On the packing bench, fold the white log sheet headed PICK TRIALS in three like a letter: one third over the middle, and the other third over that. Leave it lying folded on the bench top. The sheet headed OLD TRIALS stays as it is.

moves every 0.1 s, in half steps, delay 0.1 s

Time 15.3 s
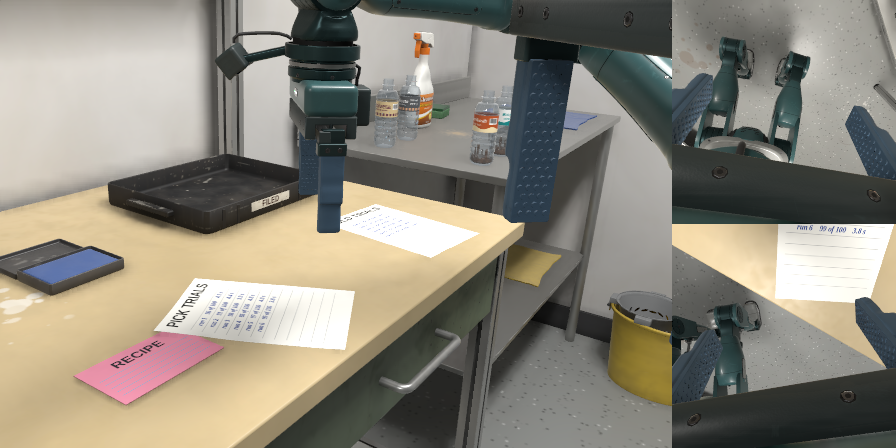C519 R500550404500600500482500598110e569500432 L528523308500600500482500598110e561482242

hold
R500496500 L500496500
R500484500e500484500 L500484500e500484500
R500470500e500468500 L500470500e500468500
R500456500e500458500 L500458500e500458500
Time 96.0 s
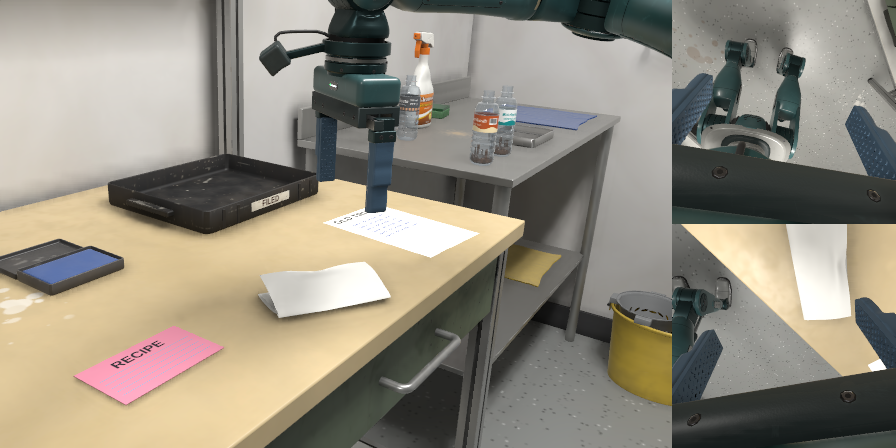C519 R508550417500600500457500590110e579495443 L528494308500600500482500598110e560453242

done
